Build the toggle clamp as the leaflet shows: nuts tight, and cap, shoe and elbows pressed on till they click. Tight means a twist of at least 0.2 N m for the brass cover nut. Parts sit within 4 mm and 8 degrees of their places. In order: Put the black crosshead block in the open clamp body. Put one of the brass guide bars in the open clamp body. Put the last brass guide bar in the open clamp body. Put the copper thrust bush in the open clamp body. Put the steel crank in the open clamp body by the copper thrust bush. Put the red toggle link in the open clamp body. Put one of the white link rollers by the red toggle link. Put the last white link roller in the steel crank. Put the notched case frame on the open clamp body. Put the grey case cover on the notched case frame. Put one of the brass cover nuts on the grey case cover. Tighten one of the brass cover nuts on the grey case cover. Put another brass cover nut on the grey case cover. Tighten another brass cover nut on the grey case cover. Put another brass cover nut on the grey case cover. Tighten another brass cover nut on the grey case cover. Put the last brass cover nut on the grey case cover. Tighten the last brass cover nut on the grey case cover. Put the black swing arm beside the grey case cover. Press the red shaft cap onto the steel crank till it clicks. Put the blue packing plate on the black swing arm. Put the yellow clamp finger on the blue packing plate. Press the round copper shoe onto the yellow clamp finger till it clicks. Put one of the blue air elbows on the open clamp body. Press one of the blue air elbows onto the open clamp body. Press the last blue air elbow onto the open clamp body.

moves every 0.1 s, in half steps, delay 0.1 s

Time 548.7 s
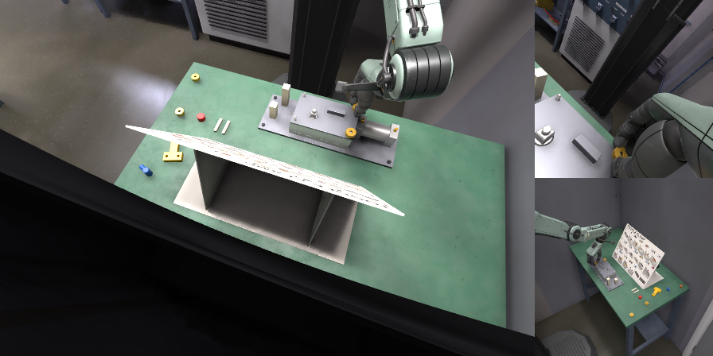C566 R556627353500600503519497598013t519540648i531571649m507571649r487551568e550531398

R500500503500536500500
R500500503500536500500
R500500503500538500500
R500500503500538500500
R499500502500538497500
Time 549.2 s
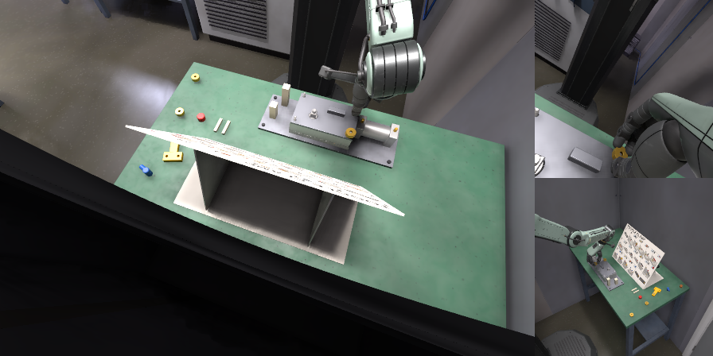C566 R556627354500600503549497587013t519540648i531571649m507571649r487551568e545536403

R499500502500538497500
R500500503500536500500
R500500503500536500500
R500500503500538500500
R500500503500538500500
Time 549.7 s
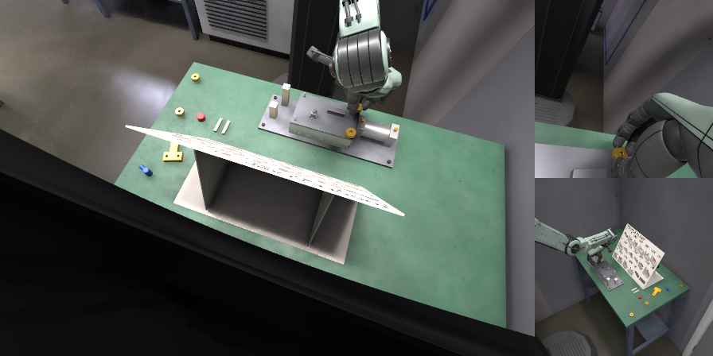C566 R556627354501600502574497567013t519540648i531571649m507571649r487551568e540543411

R500500503498536499500
R500500503498536499500
R500500503500538500500
R500498503500538500500
R500498503500536500500
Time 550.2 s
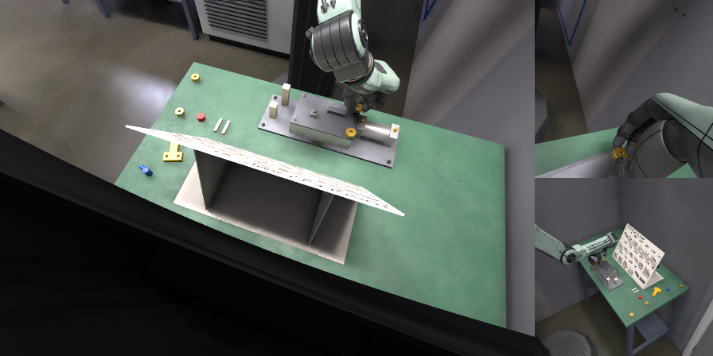C566 R556627355502600502594498534013t519540648i531571649m507571649r487551568e538550422

R500500503500536500500
R500500503498538499500
R500500503498538499500
R500500503500536500500
R500500503500536500500
